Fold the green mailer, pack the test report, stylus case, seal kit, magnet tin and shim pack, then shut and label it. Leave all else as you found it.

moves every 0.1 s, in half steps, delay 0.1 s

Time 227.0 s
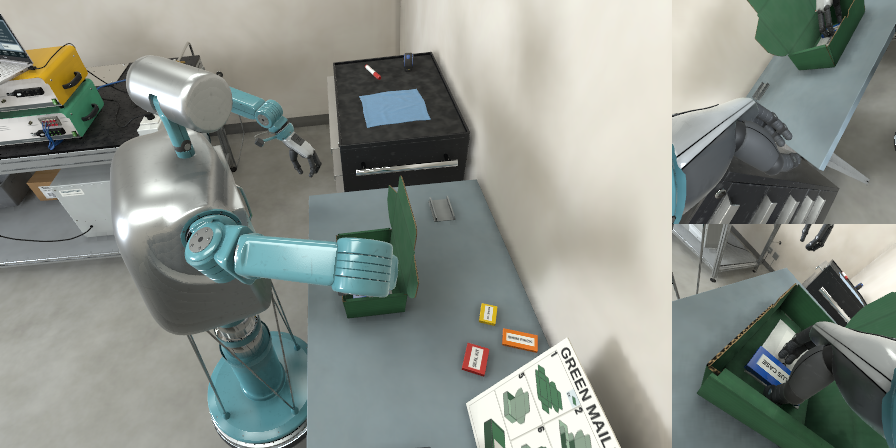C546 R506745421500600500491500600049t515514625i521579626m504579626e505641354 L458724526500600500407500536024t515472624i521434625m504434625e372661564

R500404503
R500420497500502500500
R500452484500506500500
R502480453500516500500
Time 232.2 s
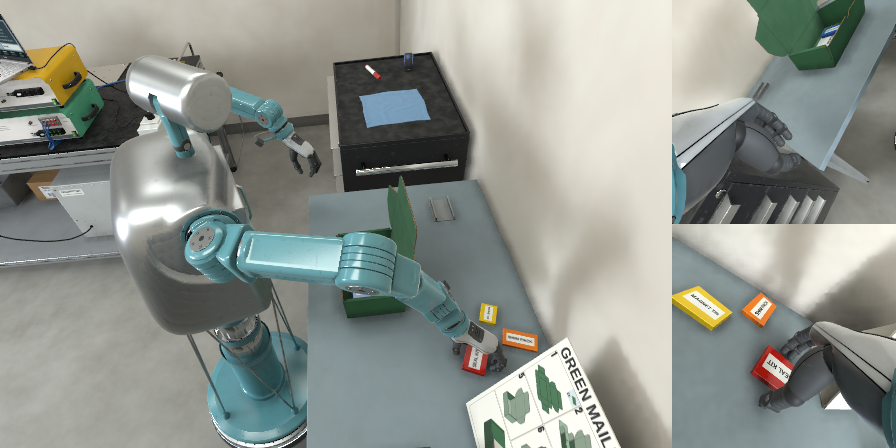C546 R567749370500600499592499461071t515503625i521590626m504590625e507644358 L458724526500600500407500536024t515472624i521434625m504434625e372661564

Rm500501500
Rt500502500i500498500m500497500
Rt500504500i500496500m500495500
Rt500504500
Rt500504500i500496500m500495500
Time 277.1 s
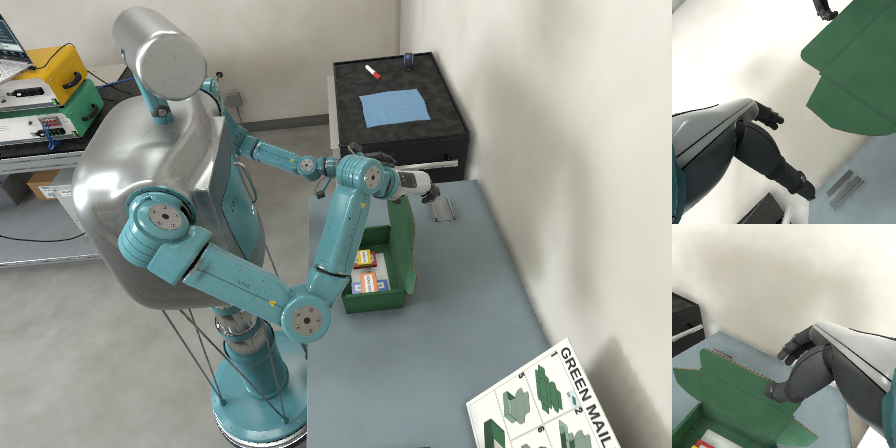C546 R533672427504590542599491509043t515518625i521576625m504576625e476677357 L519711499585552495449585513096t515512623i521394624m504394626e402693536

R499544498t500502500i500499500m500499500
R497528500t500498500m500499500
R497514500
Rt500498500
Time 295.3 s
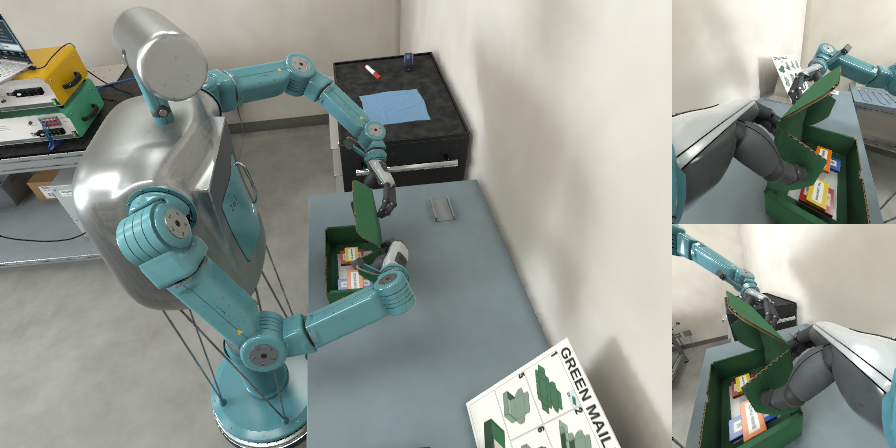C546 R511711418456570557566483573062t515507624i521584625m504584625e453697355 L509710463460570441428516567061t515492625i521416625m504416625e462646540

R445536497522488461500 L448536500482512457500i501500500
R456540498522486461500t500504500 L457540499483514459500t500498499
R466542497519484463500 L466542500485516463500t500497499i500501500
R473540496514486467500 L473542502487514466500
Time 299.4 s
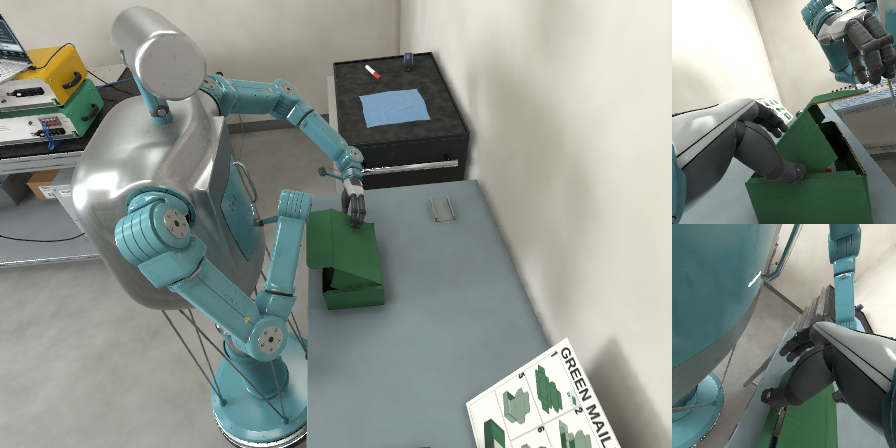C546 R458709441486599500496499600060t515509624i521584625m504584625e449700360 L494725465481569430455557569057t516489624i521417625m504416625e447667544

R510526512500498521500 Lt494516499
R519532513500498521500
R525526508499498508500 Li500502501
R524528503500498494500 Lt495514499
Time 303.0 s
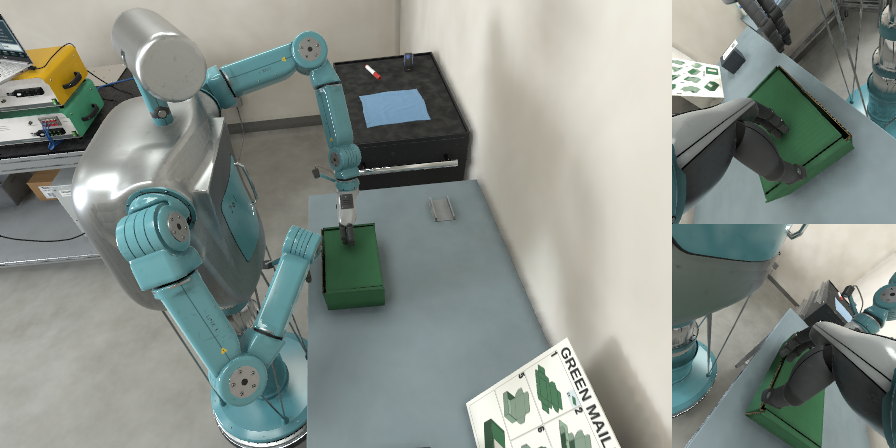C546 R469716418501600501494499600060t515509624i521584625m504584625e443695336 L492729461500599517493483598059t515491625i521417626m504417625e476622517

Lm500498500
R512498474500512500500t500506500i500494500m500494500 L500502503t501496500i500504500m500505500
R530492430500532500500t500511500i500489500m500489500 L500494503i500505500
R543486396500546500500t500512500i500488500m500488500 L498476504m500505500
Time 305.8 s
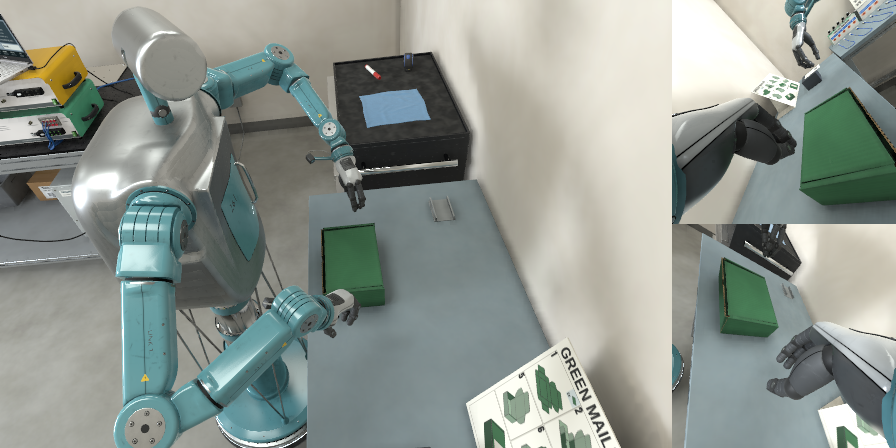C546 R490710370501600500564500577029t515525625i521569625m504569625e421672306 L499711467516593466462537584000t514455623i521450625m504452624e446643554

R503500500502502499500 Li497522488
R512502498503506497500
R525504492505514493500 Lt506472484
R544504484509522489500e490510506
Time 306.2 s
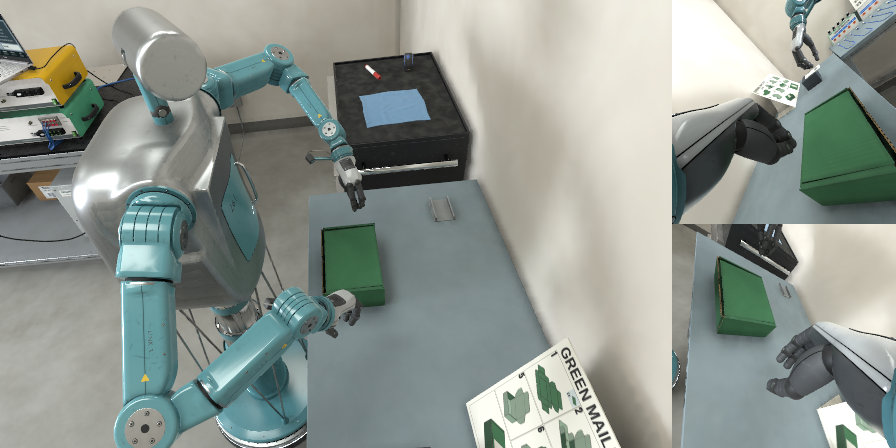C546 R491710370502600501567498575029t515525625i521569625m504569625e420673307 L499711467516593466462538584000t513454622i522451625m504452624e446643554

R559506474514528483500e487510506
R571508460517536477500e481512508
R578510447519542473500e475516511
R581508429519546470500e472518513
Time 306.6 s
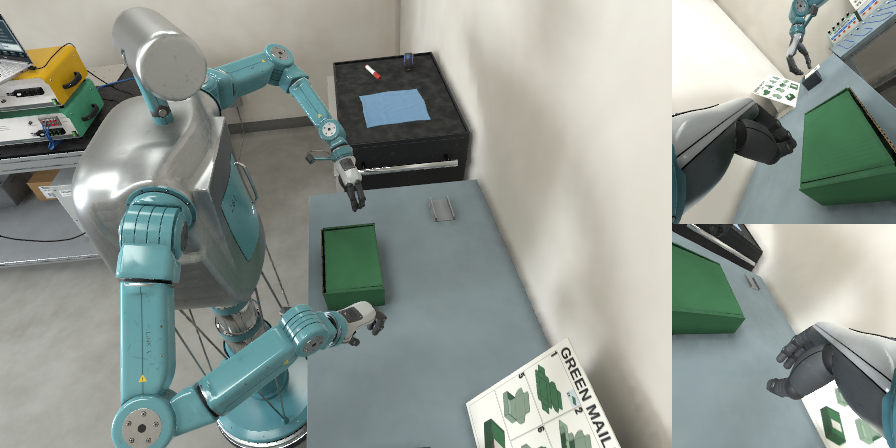C546 R505712364516598510580481557029t515525625i521569625m504569625e418675308 L500711467516593466462538584000t513454622i522451625m504452624e446643554

R577510411518548466500e469520516
R565512395517548462500e463522518
R549514382516546460500e459522519
R527516375512542458500e456522522
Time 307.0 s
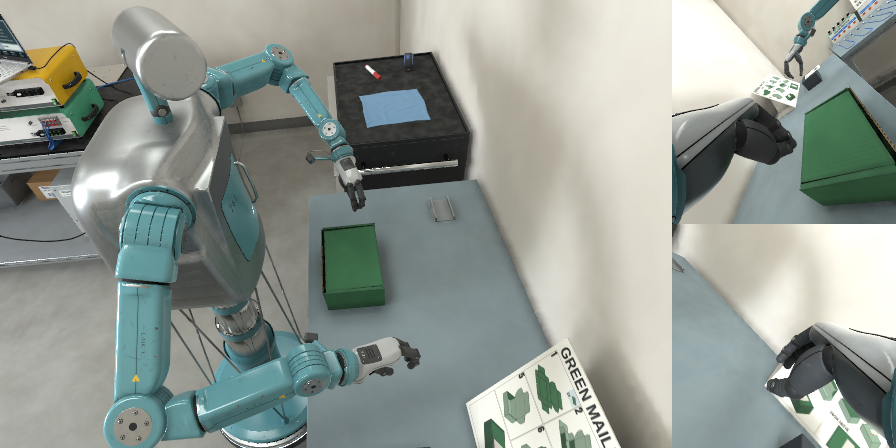C546 R521714344544589513586454523030t515525625i521569625m504569625e412678311 L500711467516593466462538584000t513454622i522451625m504452624e446643554

R505518373508536459500e455520525
R480522378503530461500
R459524387500524463500e452518527
R442526405498516467500e454514526
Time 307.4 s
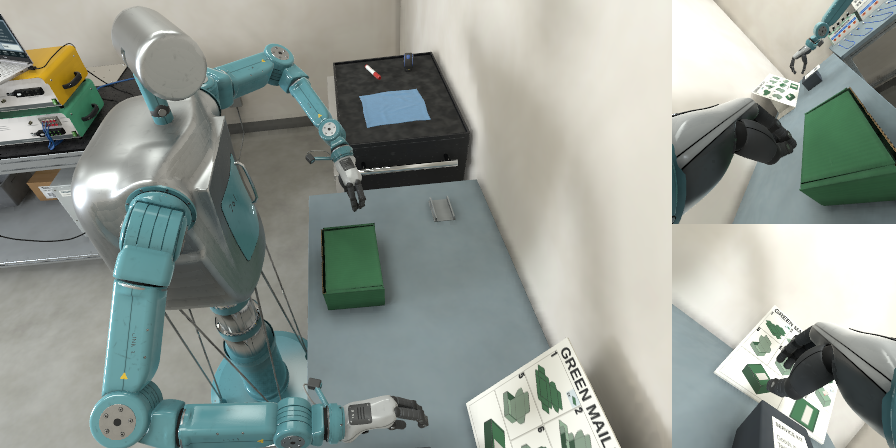C546 R521717318569572504572431501030t515525625i521569625m504569625e403681315 L500711467516593466462538584000t513454622i522451625m504452624e446643554

R430528423498508473500e457512526
R420528440496504477500e460508524
R417530455496498483500e463504521
R420528468497496487500e469502519
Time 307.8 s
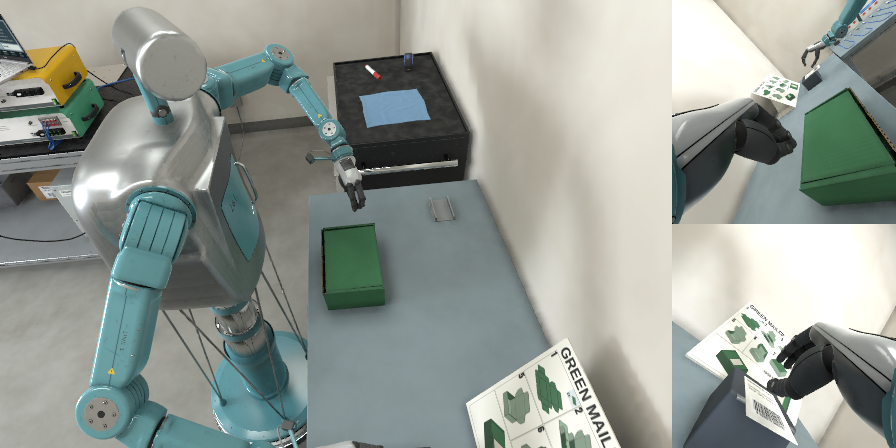C546 R506722303582558499558418499030t515525625i521569625m504569625e394684320 L500711467516593466462538584000t513454622i522451625m504452624e446643554

R425526480498494491500e472502516
R434522488499494496500e476500512
R449518493500494497500e482500510
R465512496502494499500e490500506
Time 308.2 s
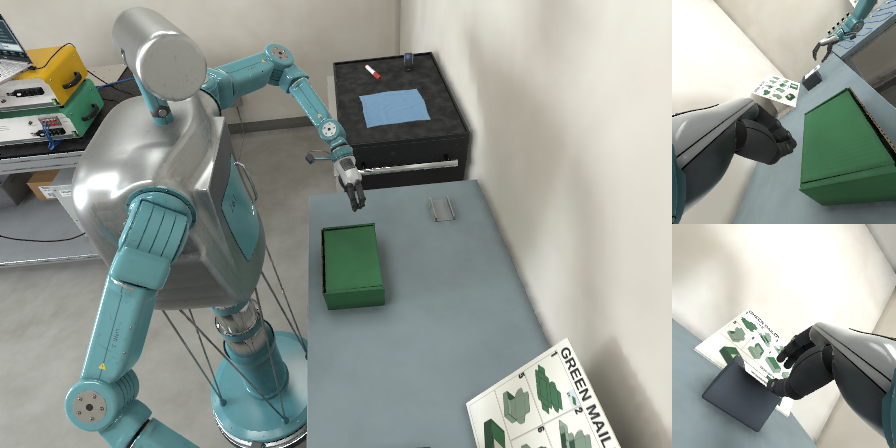C546 R490728299585553503553415503030t515525625i521569625m504569625e387684323 L499711467516593466462538584000t513454622i522451625m504452624e446643554

R480506498e495500504
hold
hold
hold
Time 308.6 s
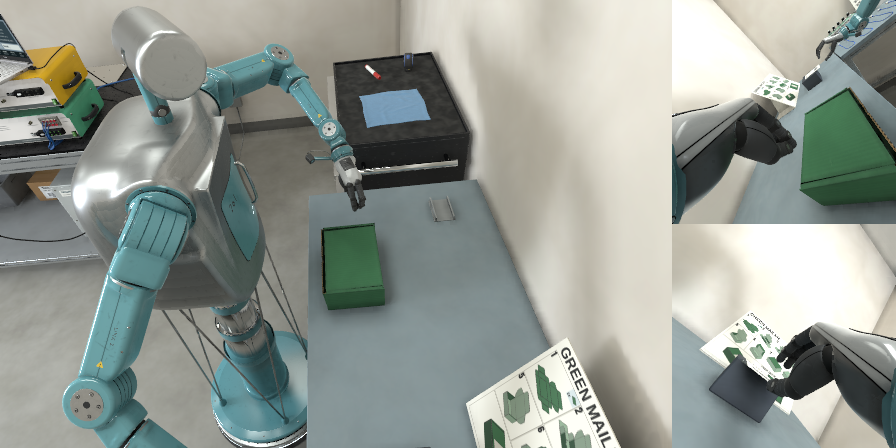C546 R488728298585553504553415503030t515525625i521569625m504569625e386684324 L500711467516593466462538584000t513454622i522451625m504452624e446643554

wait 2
R523518502
R544532502497500500500
R551528501
R544516502
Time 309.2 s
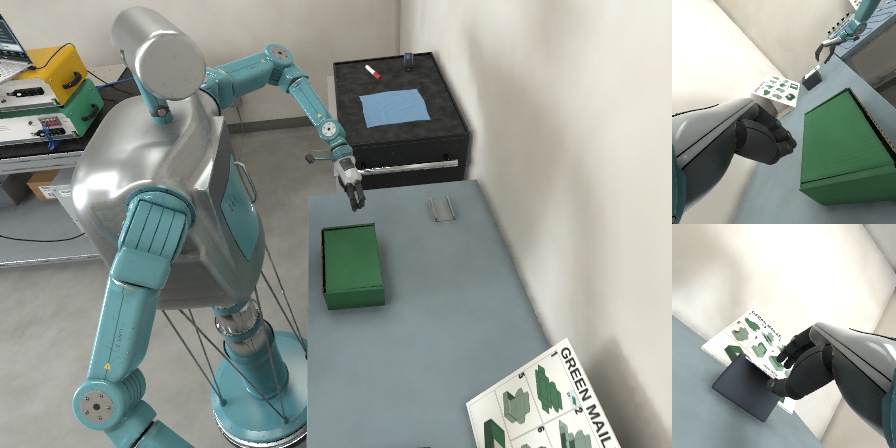C546 R494732299585552504552415504030t515525625i521569625m504569625e394688324 L500711467516593466462538584000t513454622i522451625m504452624e446643554

R532508504
R524502503
hold
R504500499
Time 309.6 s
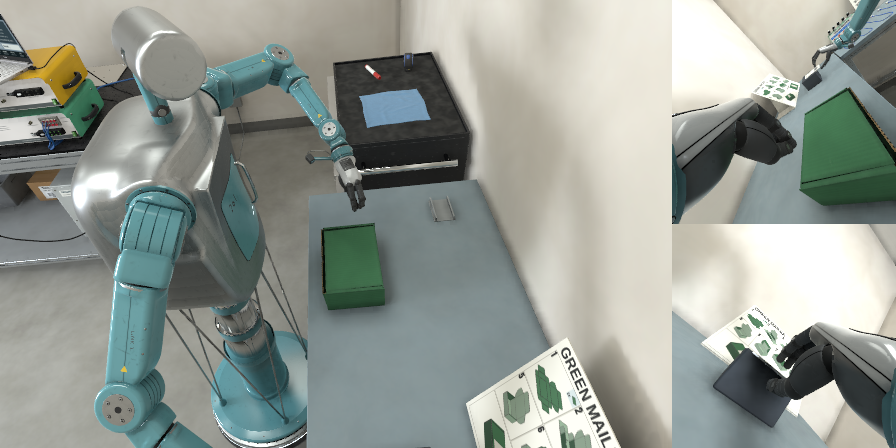C546 R500734299585552504552415504030t515525625i521569625m504569625e398689324 L499711467516593466462538584000t513454622i522451625m504452624e446643554

hold
hold
Rt500505500i500497500m500498500
Rt500507500i500495500m500496500
Rt500507499i500495500m500495500
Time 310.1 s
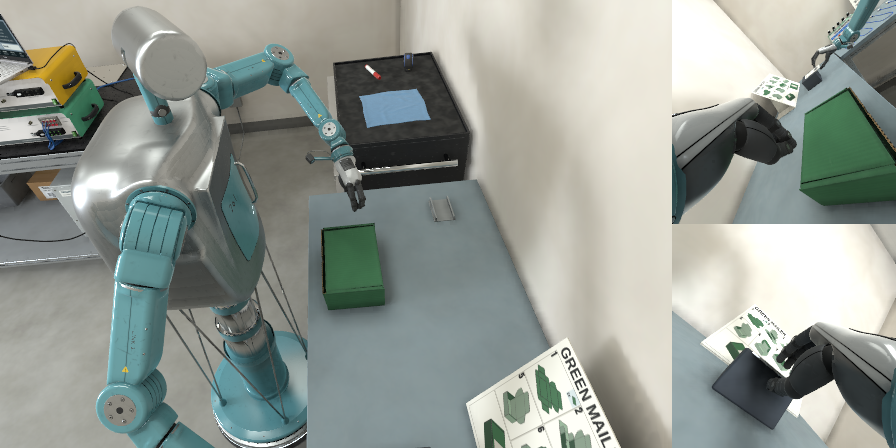C546 R500734299585553504553415504024t515529625i521567625m504567625e398689324 L500711467516593466462538584000t513454622i522451625m504452624e446643554

Rt500506499i500495500m500495500
Rt500505500i500495500m500495500
Rt500503500i500495500m500495500
Rt500503500i500495500m500495500
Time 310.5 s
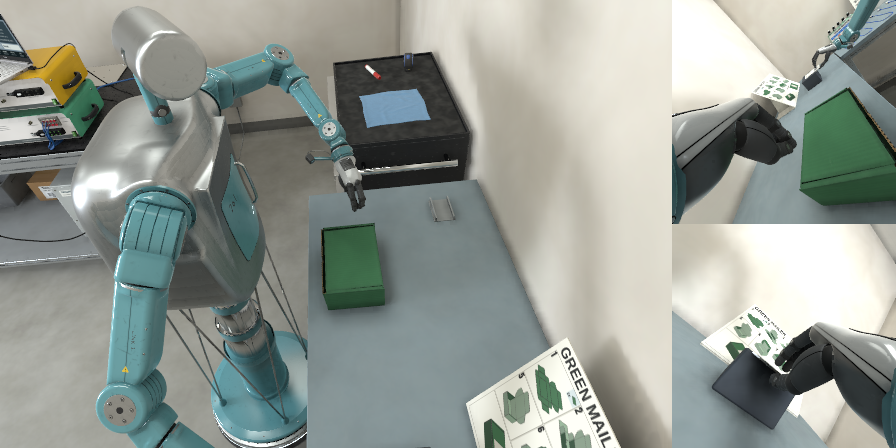C546 R500734299585553504553415504012t515534624i521561626m504562625e398689324 L500711467516593466462538584000t513454622i522451625m504452624e446643554

Rt500504500i500494500m500495500
Rt500504500i500494500m500495500
Rt500504500i500494500m500495500
Ri500499499m500495500
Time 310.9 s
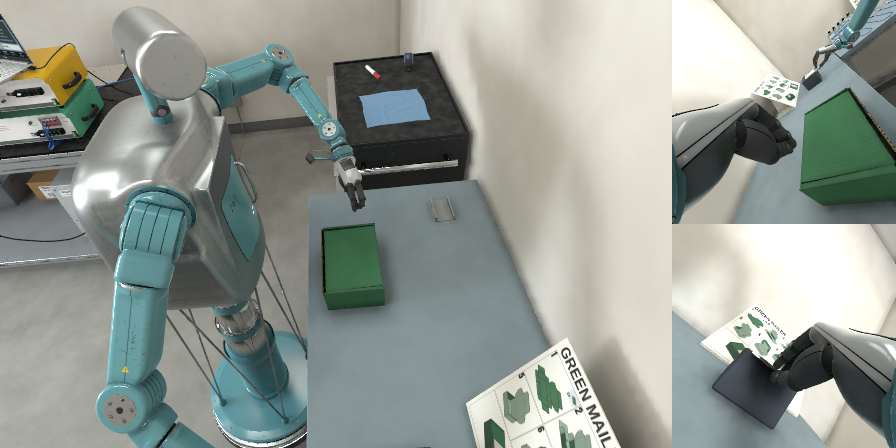C546 R500734299585553504552415504002t515538625i521555626m504555626e398689324 L499711467516593466462538584000t513454622i522451625m504452624e446643554

Rt500503499i500496499m500499500
Rt501508497i500494497m500498498
Rt501513495i499491496m500497497
Rt501513495i499491496m500496497
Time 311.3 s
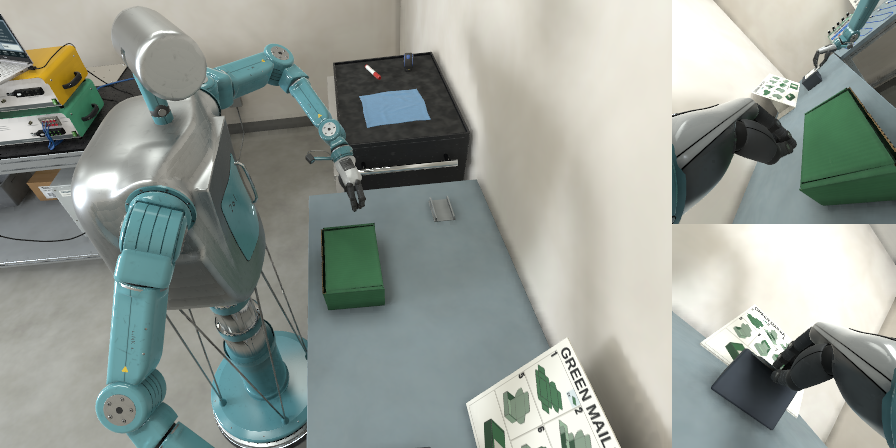C546 R500734299585552504552415504000t515539624i522554626m504555625e398689324 L500711467516593466462538584000t513454622i522451625m504452624e446643554

Rt501511496
Rt501509497i499490497m501495498
hold
hold
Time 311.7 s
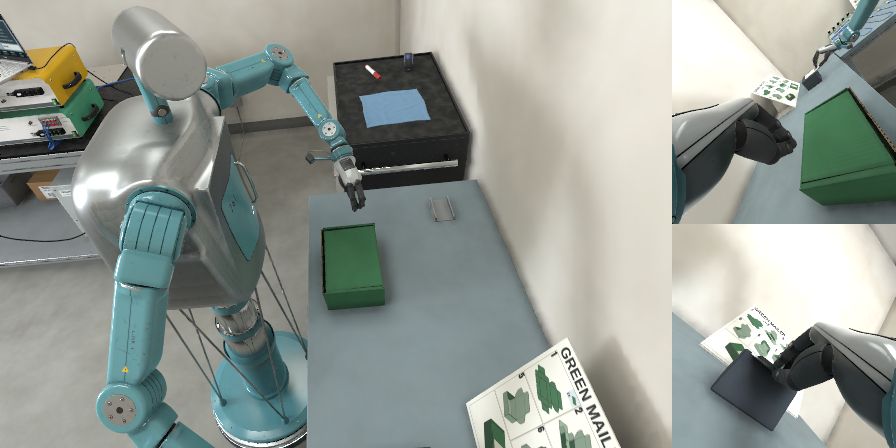C546 R500733299585552504552415504000t515541624i521554626m504554625e398689324 L499711467516593466462538584000t513454622i522451625m504452624e446643554

R489502499502500493500
R477500498501500486500
R469490497500500479500
R465472499502500475500t501510496i499490496
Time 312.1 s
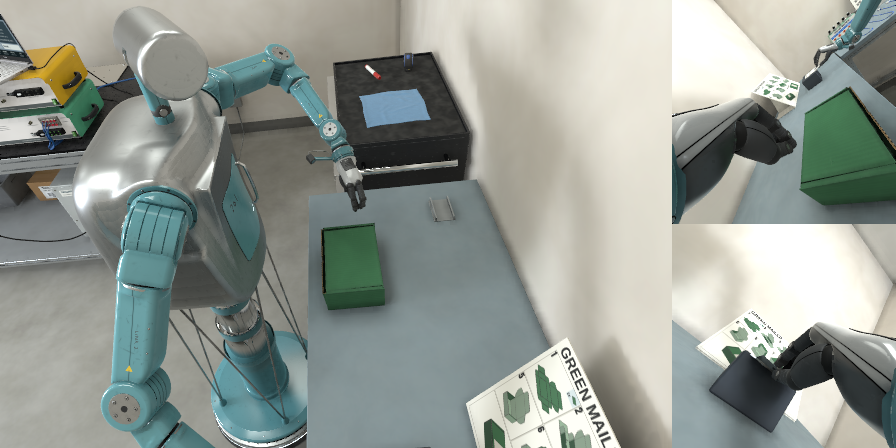C546 R498733299589546504546411504000t515541624i521553626m504553625e399690325 L500711467516593466462537584000t513454622i522451625m504452624e446643554

R477444498502500475500
R486422499502500480500
R480410498501500489500
R472416501
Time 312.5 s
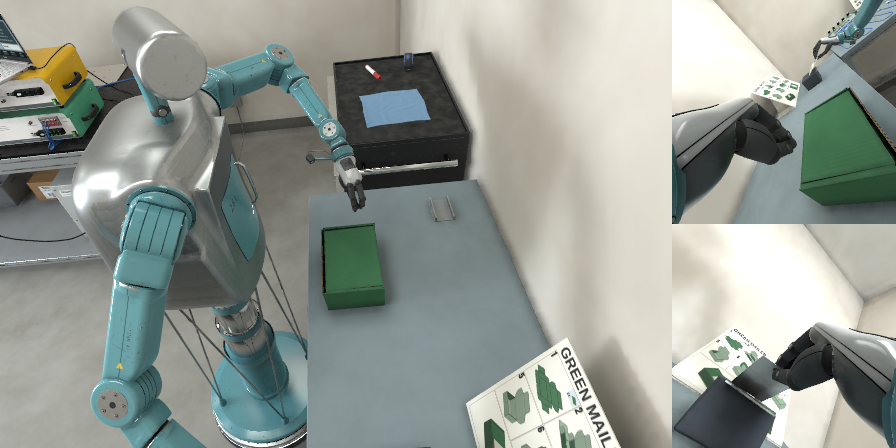C546 R493720299595532504532405502000t515541623i520551625m504553624e394690327 L500711467516593466462538584000t513454622i522451625m504452624e446643554

R477446501
hold
R500498500
R503500500500500497500
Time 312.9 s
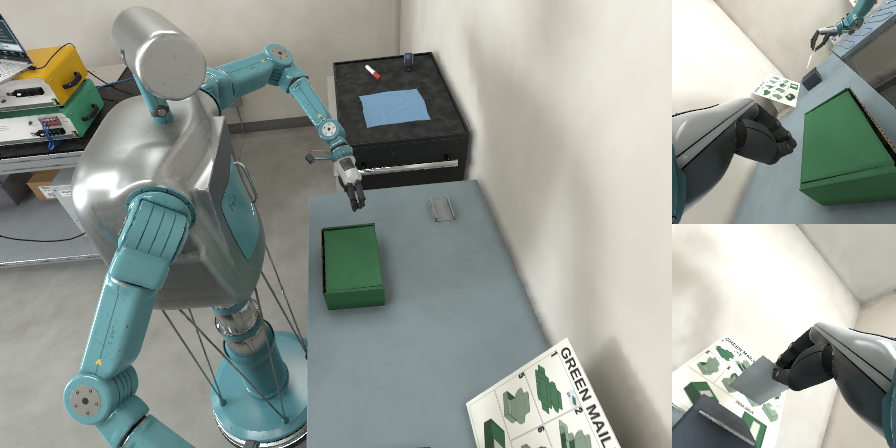C546 R490710299595531504531405502000t515541623i520551625m504553624e385685326 L500711467516593466462538584000t513454622i522451625m504452624e446643554

R500500500
hold
B500501500
B499507500
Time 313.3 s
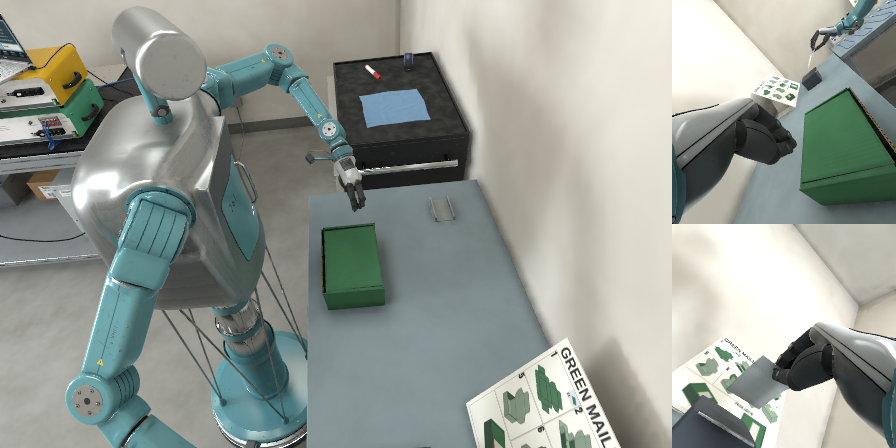C546 R490710299595530505530405502000t515541623i520551625m504553624e386685326 L499711467516593466462538584000t513454622i522451625m504452624e446643554

B497519500
B495532500
L498500507 B493544499
B491553499
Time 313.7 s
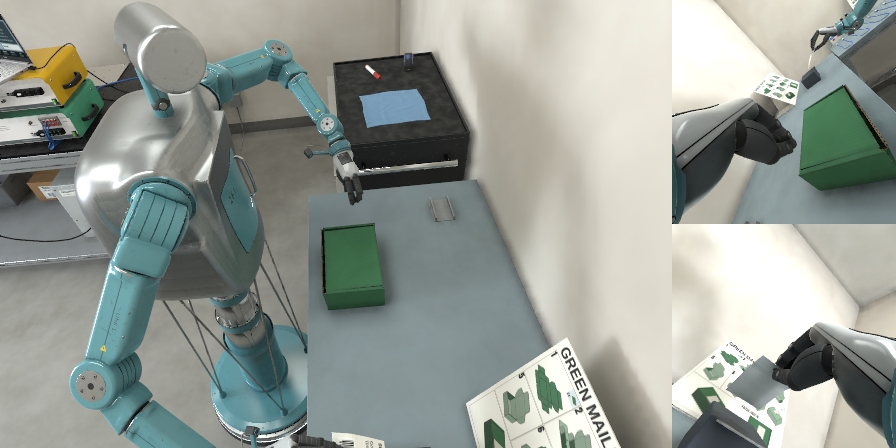C546 R488711308595530505530405502000t515541623i520551625m504553624e384685334 L497711477516593466462537585000t513454622i522451625m504452624e444643562

B490558499
B490560499
B491558499
B492553500
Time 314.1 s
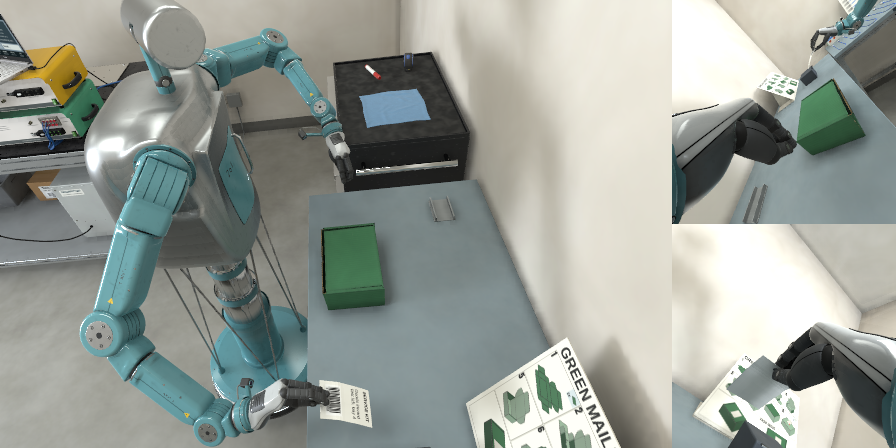C546 R481710334595530504530405502000t515541623i520551625m504553624e377685358 L491711502516593466462538585000t513454622i522451625m504452624e438643586

B493546500
B494535499
B496523499
B498510500
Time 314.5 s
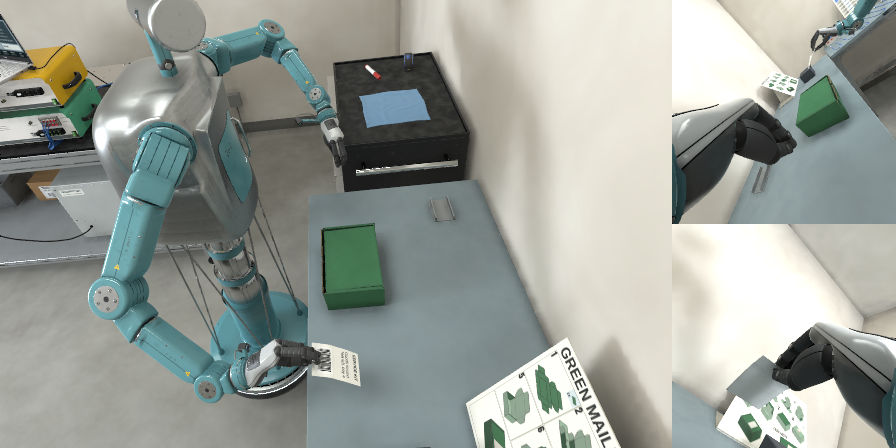C546 R476710352595530504530405502000t515541623i520551625m504553624e372685379 L486711521516593466462538584000t513454622i522451625m504452624e433643606

hold
hold
hold
hold
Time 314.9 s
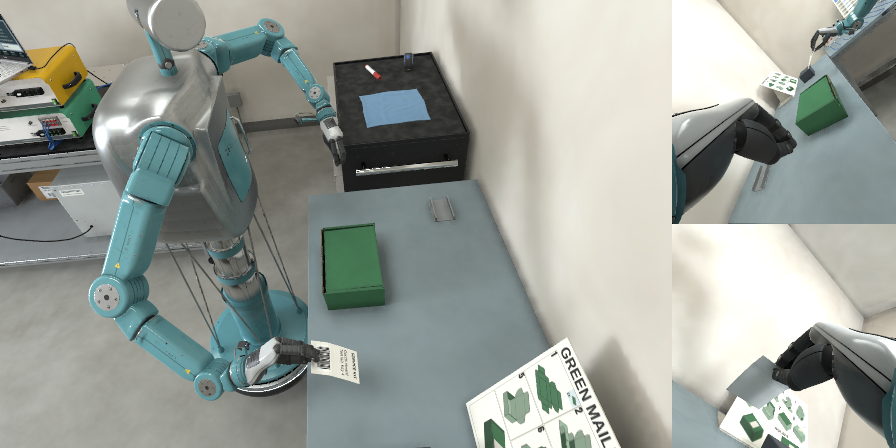C546 R476710352595530504530405502000t515541623i520551625m504553624e372685381 L486711521516593466462537585000t513454622i522451625m504452624e433643609

hold
hold
hold
R506504553
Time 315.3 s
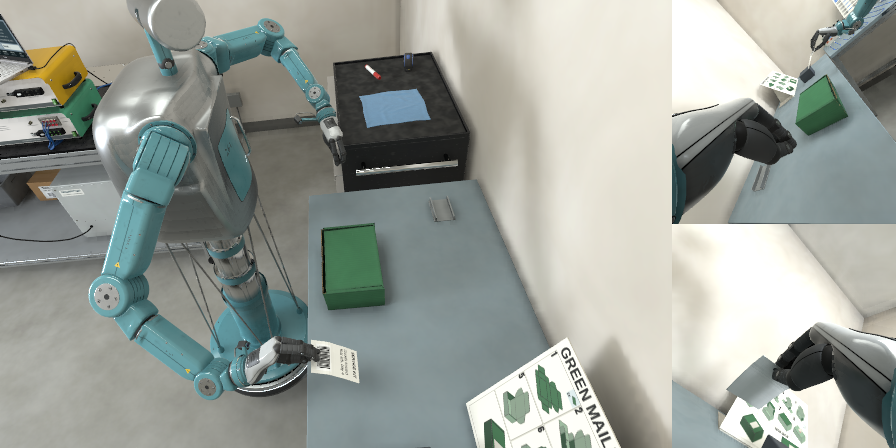C546 R476710353595530504530405502000t515541623i520551625m504553624e372685381 L486711521516593466462538585000t513454622i522451625m504452624e433643609

R511510606
R514512630
R516510630
R517506628
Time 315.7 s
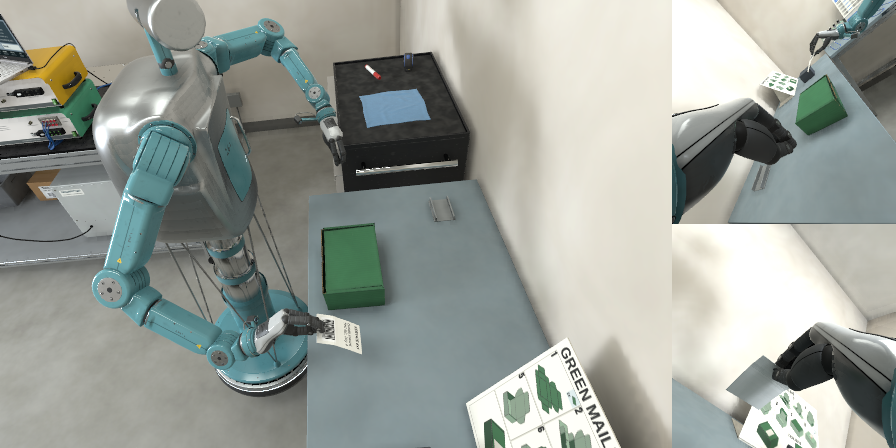C546 R478712374595530504530405502000t515541623i520551625m504553624e367689390 L486711522516593466462538585000t513454622i522451625m504452624e433643609

R515504629 L504500492
R516504630 L524502451
R518506629 L546504406
R521506627501498502500t502510497i500493497 L550508379
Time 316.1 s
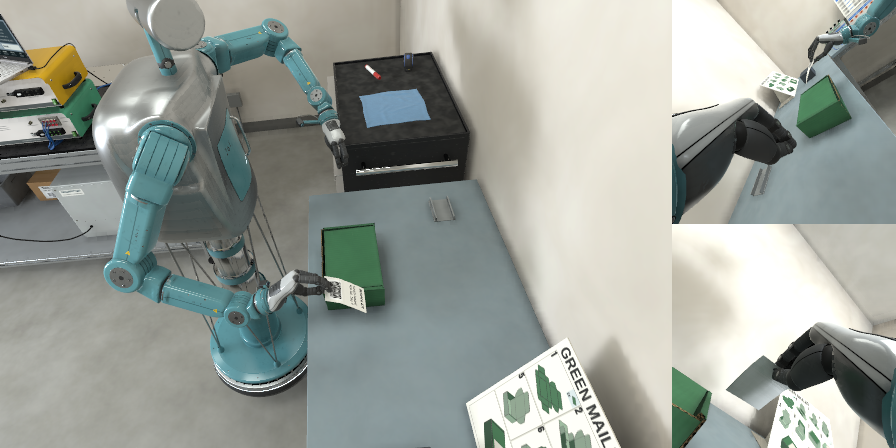C546 R482713401595530503530405502000t515541623i520551625m504553624e365695406 L489712515516593466462538585000t513454622i522451625m504452624e437643606

R520506625 L542510373
R514504619 L533512375500500500500
R513504607e510508552 L530514378
R510504573e508506525 L527518377500500500500
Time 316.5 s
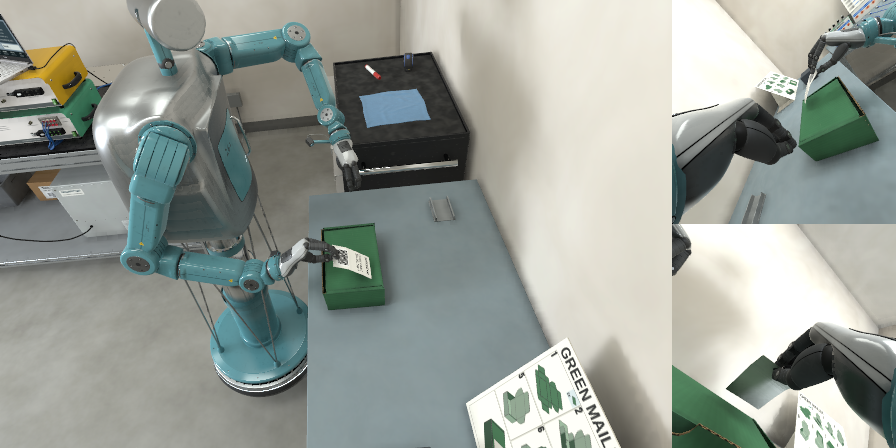C546 R485714427595531504530405502000t515541624i521552625m504553624e366698422 L498714488515593466462537585000t513454622i522451625m504452624e458640584

R504506539e505504503 L522522374
R499516514e505502490 L513522373
R498528504 L509520374
R499532498 L504528375
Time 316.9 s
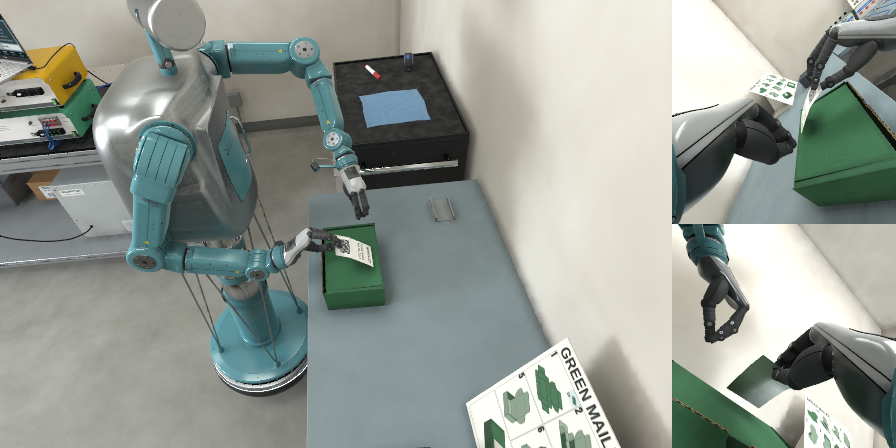C546 R486717435595531504531405502000t515541624i521552625m504553624e368699425 L502718462515593466463537585000t513454622i522451625m504452624e467642558

R500530497 L503534380
R499528498 L499538403
R494528500 L498538433
R491524502 L497536466
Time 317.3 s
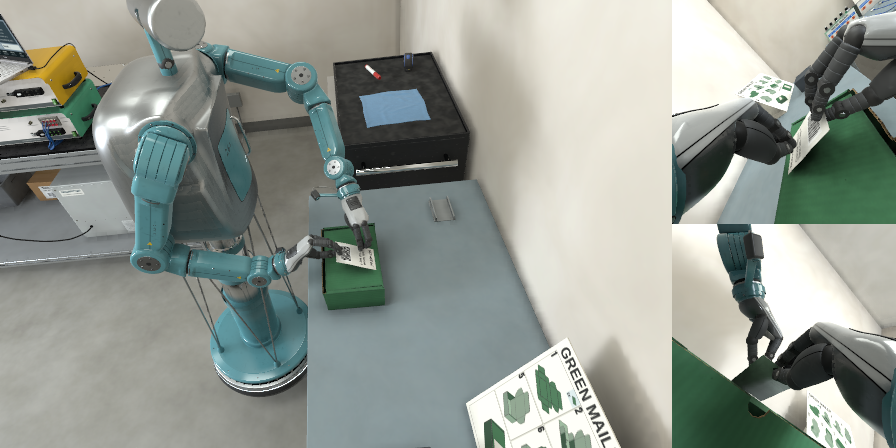C546 R486723435595530504530405502000t515541624i521552625m504553624e370700424 L502725439515593466463537585000t513454622i522451625m504452624e466650535

R490522501e502502490 L498530486
R492520499e503502485 L502522496
R493516498e504502486 L502518499
R497508500 L500514500
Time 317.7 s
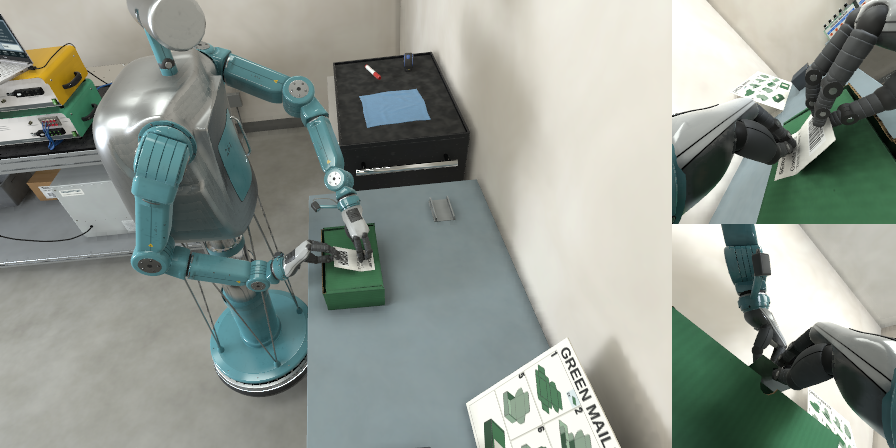C546 R484728435595531504531405502000t515541624i521552625m504553624e371701423 L502731436515593466462537585000t513453622i522451625m504452624e463657529

L500516503
hold
L501516502
hold
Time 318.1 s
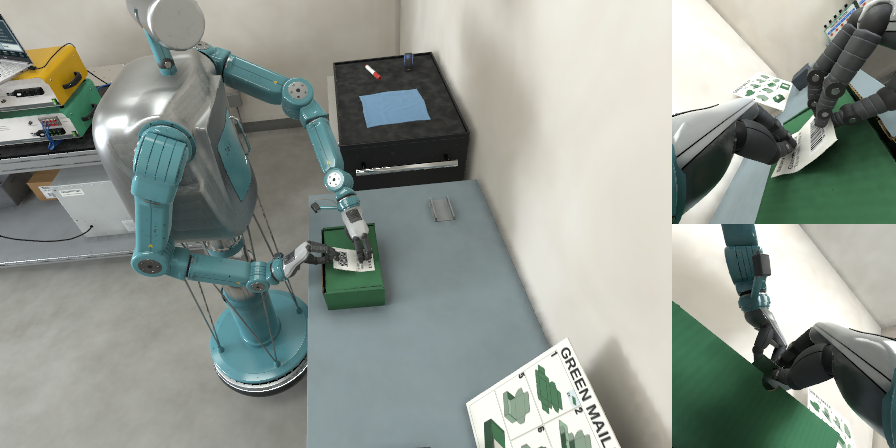C546 R484728435595531504530405502000t515541624i521552625m504553624e371701422 L502731436516592465463538585000t513453622i522451625m504451624e462659529

hold
Rt502508497i500494498m500498499
Rt501503499i500498499m500499500
Rt500499500i500501500m500501500
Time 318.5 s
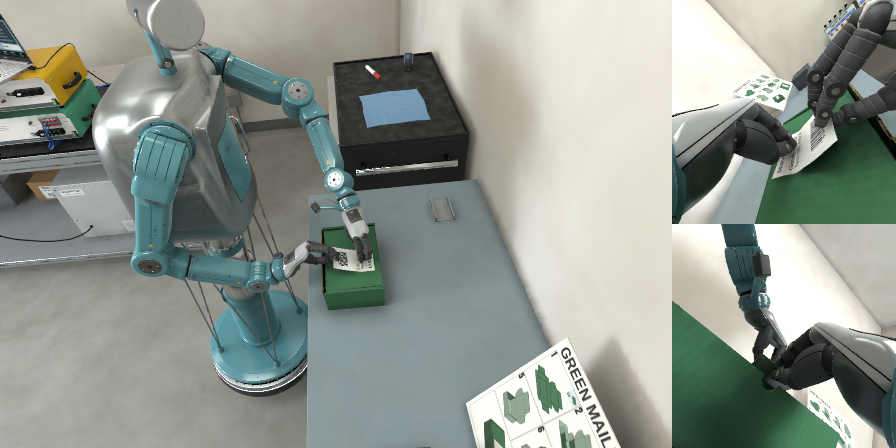C546 R484728435595531504531405502000t515541624i521552625m504553624e371701422 L502731436516592465463538585000t513453622i522451625m504452623e462659529

Rt500499500m500501500
Rt500498500i500502500m500502500
Rt500498500i500503500m500503500
Rt500494500i500507500m500506500
